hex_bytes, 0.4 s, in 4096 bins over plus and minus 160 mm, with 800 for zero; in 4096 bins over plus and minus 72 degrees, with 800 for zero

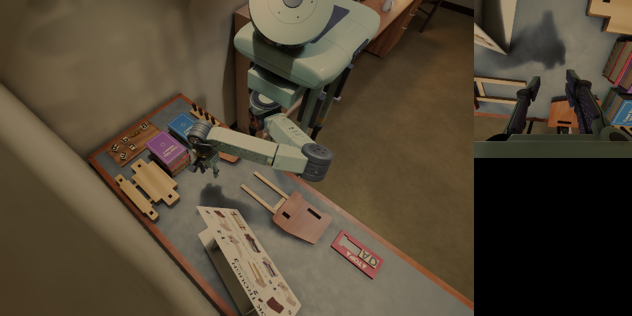R -122 849 468, 1 100 0, -81 1 58, 46. Base. Camera 1004, -1 85 53, 100 2 0

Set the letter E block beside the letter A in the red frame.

998D937F37F57FC99B9D4800800800
